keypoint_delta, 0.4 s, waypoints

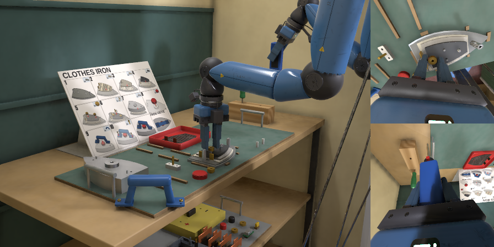R 340 138 1528, -45 86 22, -44 0 -90, 46. L 79 366 1135, 0 100 0, 91 0 41, 27. Base. Camera 427, 0 26 97, 100 -1 0

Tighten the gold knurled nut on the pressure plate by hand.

R500499500496500490505500508 L500500500472501494527500506 B500500500
